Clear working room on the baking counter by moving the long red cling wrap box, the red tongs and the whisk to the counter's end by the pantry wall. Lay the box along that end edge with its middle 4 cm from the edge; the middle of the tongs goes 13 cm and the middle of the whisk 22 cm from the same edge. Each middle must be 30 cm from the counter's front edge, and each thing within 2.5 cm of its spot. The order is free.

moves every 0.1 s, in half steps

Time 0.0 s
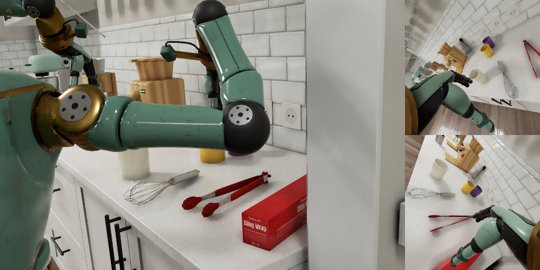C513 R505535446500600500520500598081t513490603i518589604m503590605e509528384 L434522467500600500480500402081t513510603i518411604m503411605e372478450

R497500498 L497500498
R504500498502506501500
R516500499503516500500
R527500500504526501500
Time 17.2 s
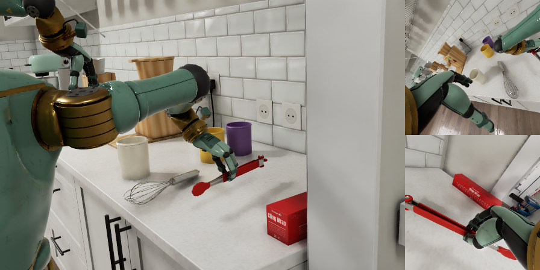C513 R509579483524595520564500423007t513529604i518547605m504550604e491519442 L434522467500600500480500402081t513510603i518411604m503411605e372478450

Rt501514495i499489496m500494498
Rt501511497i498492497m500495498
Rt500508498i498495498m500496498
Rt500505499i499497499m500498499
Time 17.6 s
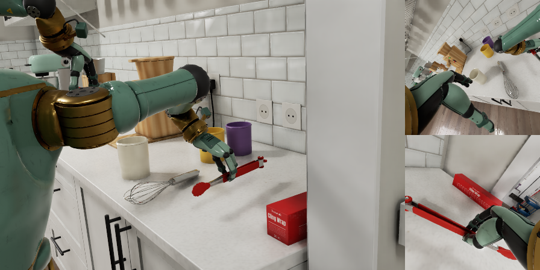C513 R509579483524595519564500423007t513528604i517547605m504549604e491519442 L435522467500600500479500402081t513510603i518411604m503411605e373478450

Rt500503499i500498499m500499500
R497500498t500502499i500499499m499500500
R497500498t500502499
hold
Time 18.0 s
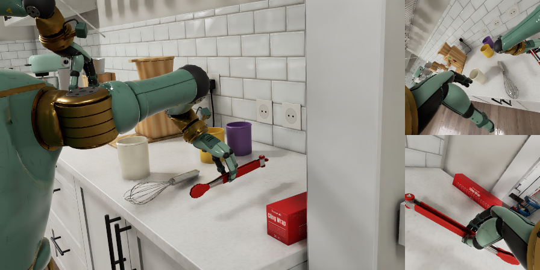C513 R509579483524595519564500423012t513525605i517549605m503551605e491519442 L434522467500600500479500402081t513510603i518411604m503411605e372478450

Rt501508498i500495499
R507498490t501514496i500492498m501497499
R525498478500504500500t502518494i500490496m501496498
R543500467500508500500t501514495
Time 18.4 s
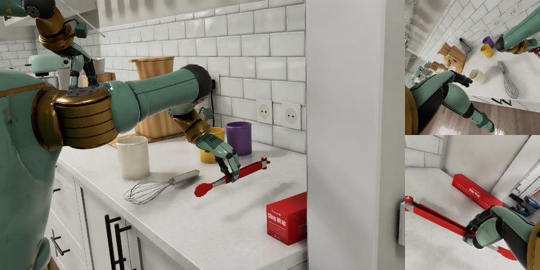C513 R512579481524595519563500422007t513529604i518547605m504550605e493519440 L434522467500600500480500402081t513510603i518411604m503411605e373478450

R560502457501512498500t501510497i499492497m500496498e527510475
R569504451501516498500i499493498e529514469
R573504449500516500500
R572504450500514500500t502509498
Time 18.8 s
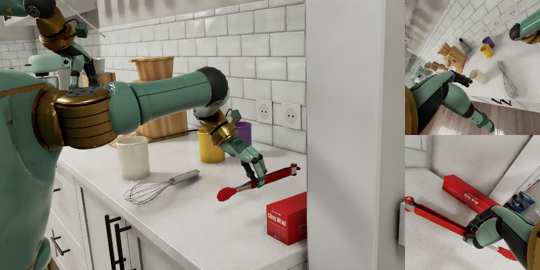C513 R527581472526595517554500416007t513529604i518548605m504550604e500520433 L435522467500600500479500402081t513510603i518411604m503411605e373477450

R561510455501512498500t501507498i500494498m500497499
R547518465500508497500t501506498i500496498
R533528474t501504499i500497499m500498500
R519530484t501503499i500498499m500499500
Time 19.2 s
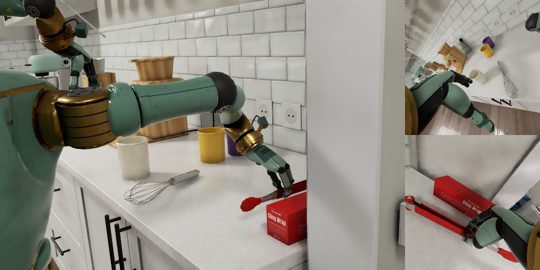C513 R539585465527595515549500413008t513528604i518548605m503549604e502522429 L435522467500600500480500402081t513510603i518411604m503411605e372478450

R508526489i499497499
R501516491t500503499i499498499
Rt500505499i500496499
R496500495t500507498i500495498
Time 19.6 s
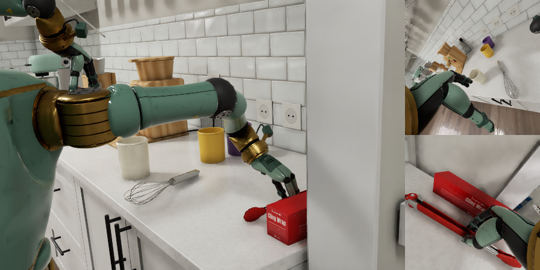C513 R541589464527595515549500413011t513526604i518548605m503550605e502524429 L434522467500600500480500402081t513510603i518411604m503411605e372478450

Rt500509497i500494498m500498499
Rt500509498
Rt500504499i500498499m500499499
Rt500498500i500501500m500501500
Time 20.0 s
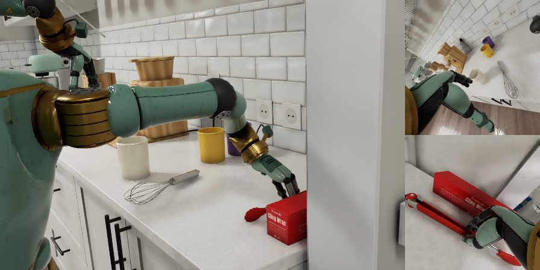C513 R541590464527595515549500413008t513527604i518548605m503549604e502525430 L434522467500600500480500402081t513510603i518411604m503411605e372478450

Rt500497500i500502500m500502500
Rt500497500i500503500m500503500
Rt500498500i500503500m500504500
Rt500495500i500509500m500508500
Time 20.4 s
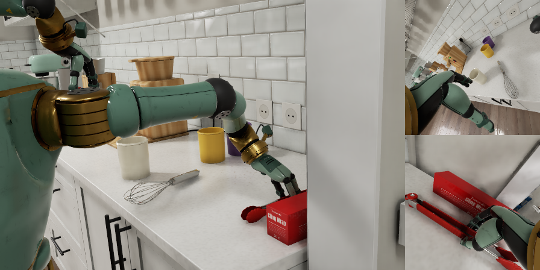C513 R541589464527595515549500413020t513520605i518553605m503554605e502525430 L434522467500600500480500402081t513510603i518411604m503411605e372478450

Rt500486499i500519499m500515500
Rt500478498i499527498m500521500
Rt500477498i499522499m500525498
Rt499487499i500509500m500516499
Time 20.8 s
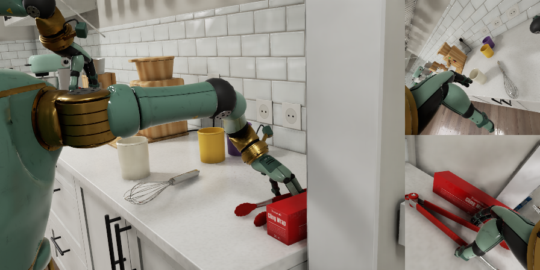C513 R541590464527595515549500413067t513498604i518579605m503577605e502525430 L435522467500600500479500402081t513510603i518411604m503411605e372478450

Rt499500500i500500501m500504500
Rt500506501m500496501
hold
Ri500499500
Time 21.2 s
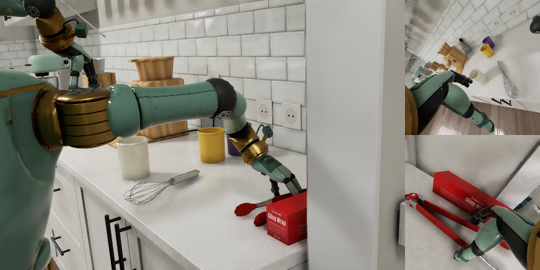C513 R541590464527595515549500413069t513498604i518579606m503580605e502525430 L434522467500600500479500402081t513510603i518411604m503411605e372478450

R494486498
R492464501502498501500t500501500m500499500
R486456510501488506500
R479466522497474510500
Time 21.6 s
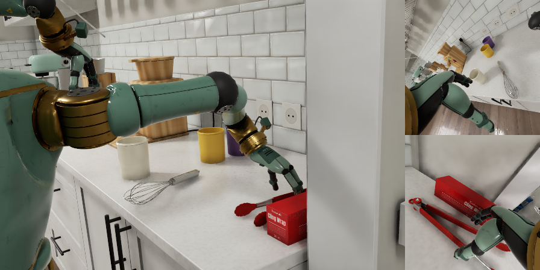C513 R540584465525595516552501415066t513500604i518578605m503579605e503521428 L435522467500600500480500402081t513510603i518411604m503411605e372478450

R472478536496460517500e498498503
R465488546496450519500e495498507
R458496549495448518500e490496510
R455500549496446517500
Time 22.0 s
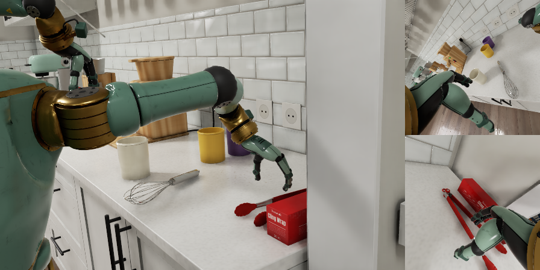C513 R532581475506598518578507438066t513500604i518578605m503579605e502519429 L434522467500600500480500402081t513510603i518411604m503411605e372478450

R455504546497446515500
R453504543497444515500
R452504540496444512500
R453504538496444512500
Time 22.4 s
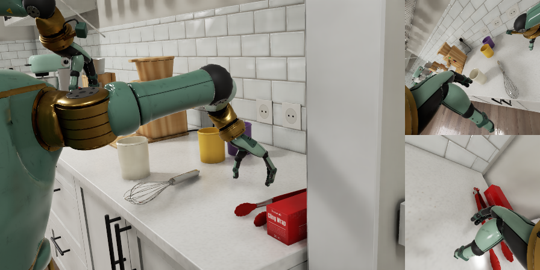C513 R522582485489599513596514475066t513500604i518578605m503579605e501519431 L434522467500600500480500402081t513510603i518411604m503411605e372478450

R454504534496444509500
R454502531497444508500
R453500528498444506500e495506507
R455500525498444506500e496510509
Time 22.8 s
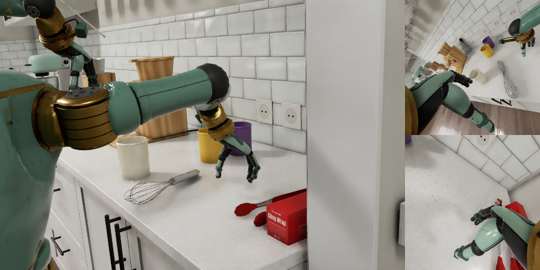C513 R512583493479598502597520516066t513500604i518578605m503579605e499519433 L434522467500600500480500402081t513510603i518411604m503411605e372478450

R458500522498444503500e495508507
R457498519499444502500
R457498516500444500500
R460496516501444498500
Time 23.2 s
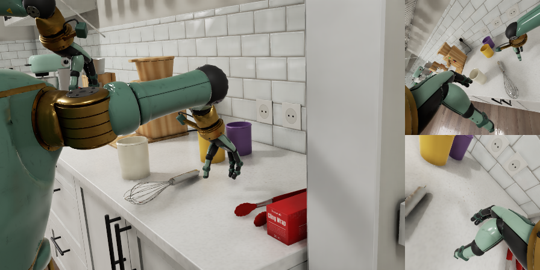C513 R503583497479597492581522555066t513500604i518578605m503579605e499519433 L434522467500600500479500402081t513510603i518411604m503411605e372478450

R461496514500442497500
R460496511501442496500
R461496509503444495500
R464496506505444493500e502510497
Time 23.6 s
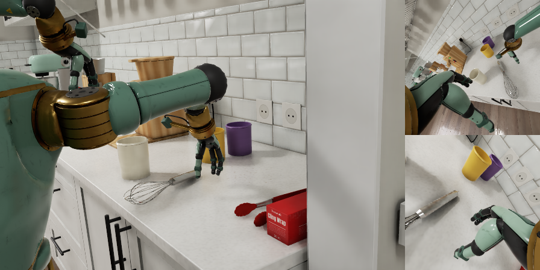C513 R495582500488598485550519584066t513500604i518578605m503579605e499518434 L434522467500600500480500402081t513510603i518411604m503411605e372478450

R465494505506444492500
R466494503507446490500
R466494503508446489500
R467494501509446487500
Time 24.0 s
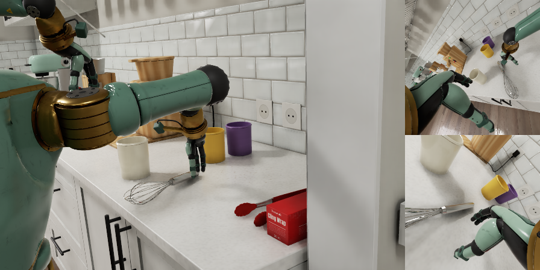C513 R489581502501599488512512599066t513500604i518578605m503579605e500519433 L435522467500600500480500402081t513510603i518411604m503411605e373478449

R468492500510446485500
R468492500513446485500
R468492500514448483500
R470490501515450482500e505506493
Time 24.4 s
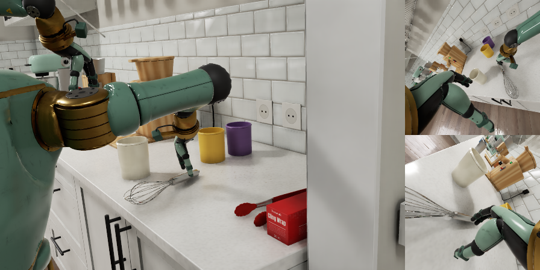C513 R483580503516599501472504596066t513500604i518578605m503579605e501518431 L434522467500600500480500402081t513510603i518411604m503411605e372478449

R473488503518450478500e505506493
R473490503519452477500e502504497
R474490506519454477500e500504500
R475490507519458479500
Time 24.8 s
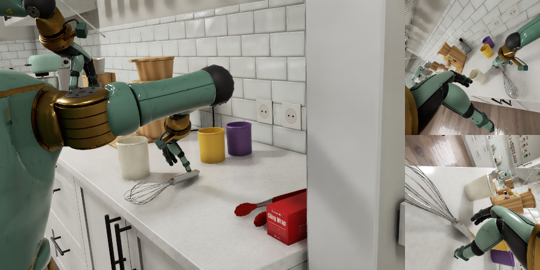C513 R478577505528593523440499580066t513500604i518578605m503579605e501519430 L434522467500600500479500402081t513510603i518411604m503411605e373478450

R477492508518464481500
R480496508518470481500
R481498509514474483500
R483498507512478486500
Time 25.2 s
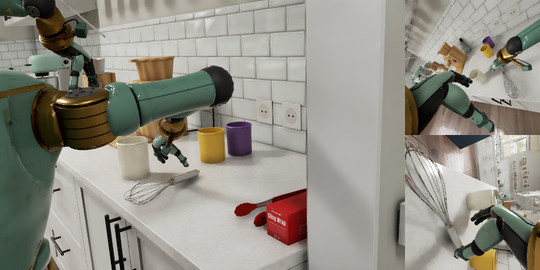C513 R474576509533584542422499562066t513500604i518578605m503579605e501519430 L434522467500600500480500402081t513510603i518411604m503411605e373478450

R488496504510486490500
R491498499
hold
hold
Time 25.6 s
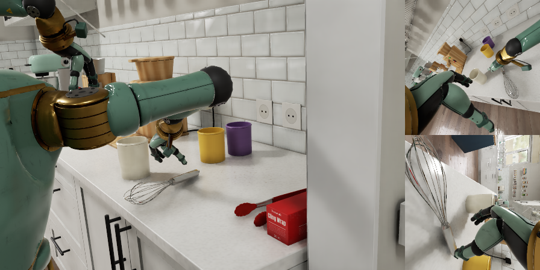C513 R473575510534581548418500557066t513500604i518578605m503579605e501519431 L434522467500600500480500402081t513510603i518411604m503411605e373478450

hold
R498522496t500502500
R500542497t500509500i500495500m500497500
R500550497t500504500i500497500
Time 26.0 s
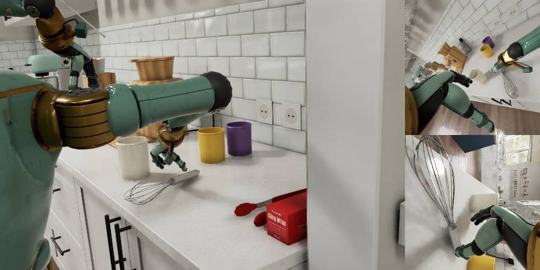C513 R473581510534581548418500557059t513505604i518576605m503577605e501522431 L434522467500600500479500402081t513510603i518411604m503411605e373478450

R500548497t500507500i500496500m500497500
R498540496t501517499i500489500m500493500
R495530497t500499500i500499500m500498500
R495516497
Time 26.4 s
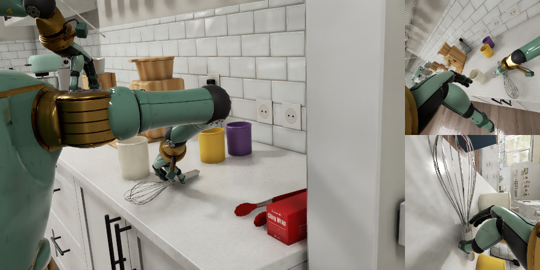C513 R474589510534581548418500557047t513512605i518571606m503573605e500528433 L434522467500600500479500402081t513510603i518411604m503411605e373478450

hold
hold
hold
Rt500504500i500496500m500496500
Rt500512500i500488500m500488500
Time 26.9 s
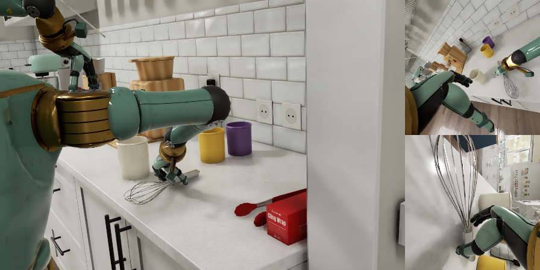C513 R473589510534581548418500557054t513506605i518573605m503573605e500528433 L434522467500600500480500402081t513510603i518411604m503411605e373478450

Rm500488500
Rt500511500i500488500m500488500
Rt500510500i500487500m500488500
Rt500510500i500494500m500495500
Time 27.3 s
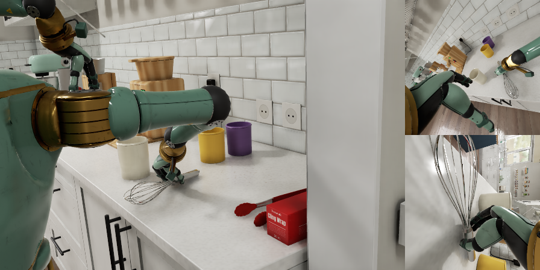C513 R473589510534581548418500557025t513520605i518557606m503557605e500528433 L434522467500600500480500402081t513510603i518411604m503411605e373478450

Rt500503500i500494500m500495500
Rt500501500m500497500
Rt501508498i500492498m500497499
Rt502519493i499487495m500495497
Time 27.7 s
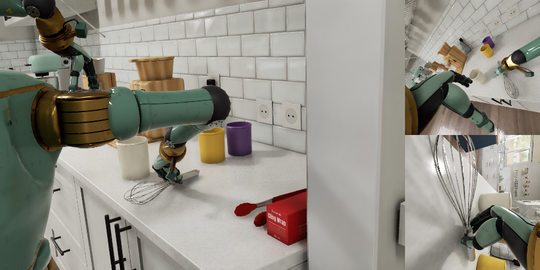C513 R473589510534581548418500557017t513523605i518553606m503553605e500528433 L434522467500600500480500402081t513510603i518411604m503411605e373478450

Rt502524491i499485494m500494497
Rt502521492
Rt502522492i500483494m501493498
Rt501515495i500487496m501495499
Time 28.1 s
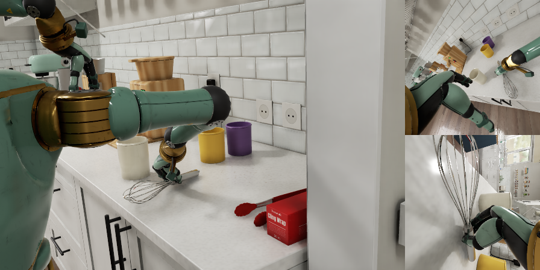C513 R474589510534581548418500557014t513526604i518552606m503552604e500528433 L434522467500600500479500402081t513510603i518411604m503411605e373478450

Rt501514496i499488496
R495498497t501512497i498491497m500496499
R495486497t501510497i499492497m500497499
R496470495t501510497
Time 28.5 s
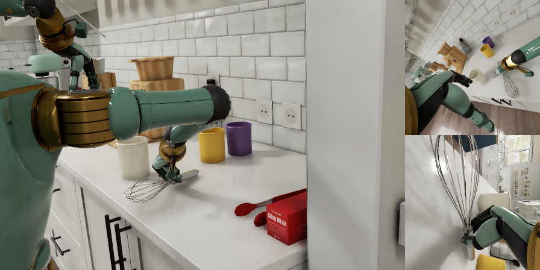C513 R473588510533581548418500557015t513524605i518552606m504552605e500527433 L434522467500600500480500402081t513510603i518411604m503411605e373478450

R498456496t501509498i499493498m500498500
R497450498t501510497m500498499
R495466497t501513496i499492497m500497499
Ri500490497
